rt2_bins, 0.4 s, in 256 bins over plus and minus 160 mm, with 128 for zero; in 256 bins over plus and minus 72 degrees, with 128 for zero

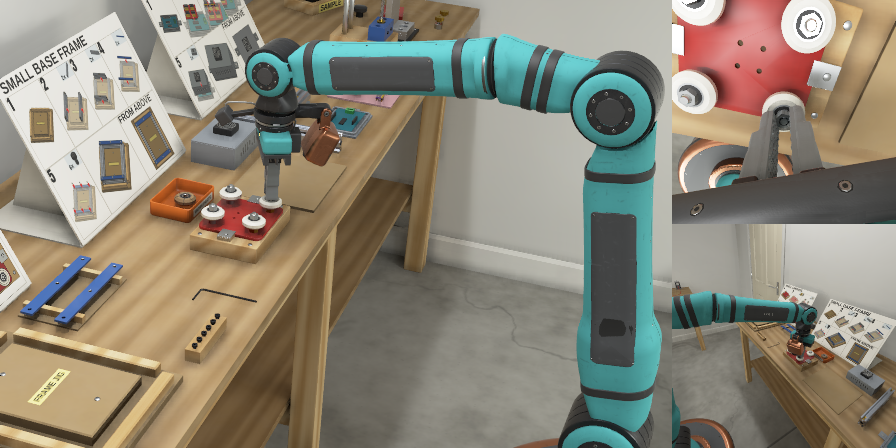R 700 0 77, 0 -1 -100, 54 -84 0, 12. Camera -22 1576 944, 31 -82 -47, -92 -39 7

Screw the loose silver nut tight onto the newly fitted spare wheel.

0 128 128 128 128 128 121 255
